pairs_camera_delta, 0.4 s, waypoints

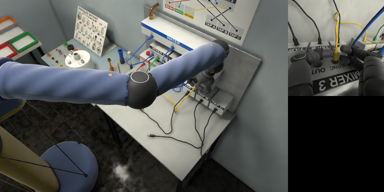R 301 -58 1196, -8 32 94, -71 -68 17, 18, tips 0 -21 159, 15 20 160, -15 20 160. Base. Camera 1961, -6 -60 -80

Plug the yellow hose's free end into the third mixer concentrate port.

position x=-3 y=+3 z=+1 rotation rx=+1.5 ry=+1.8 rz=+2.5 thumb thumb_x=+0 thumb_y=+0 thumb_z=+0 index index_x=+0 index_y=+0 index_z=+0 middle middle_x=+0 middle_y=+0 middle_z=+0
